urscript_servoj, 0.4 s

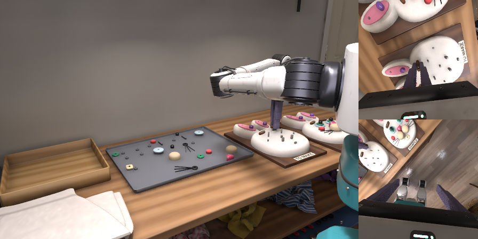R joints 110 14 -68 91 -68 115 -94, 371 -32 1091, 0 0 -100, 0 -100 0, 128. L joints 71 56 -66 91 -100 98 -17, 495 345 833, 0 0 -100, -76 -65 0, 12. Torso joints 279. Base. Camera -638 216 1238, 84 43 -33, 45 -89 -3
servoj([1.9196, 0.2442, -1.1806, 1.5909, -1.1843, 2.0120, -1.6390]) # right
rq_move(0) # right
servoj([1.2473, 0.9737, -1.1527, 1.5893, -1.7532, 1.7177, -0.3013]) # left
rq_move(231) # left
set_torso([0.279])
set_base([0.000, 0.000, 0.0000])

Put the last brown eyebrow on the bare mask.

servoj([1.2244, 0.9740, -1.1602, 1.5878, -1.7657, 1.6887, -0.3042]) # left
rq_move(242) # left
set_base([0.000, 0.000, 0.0003])
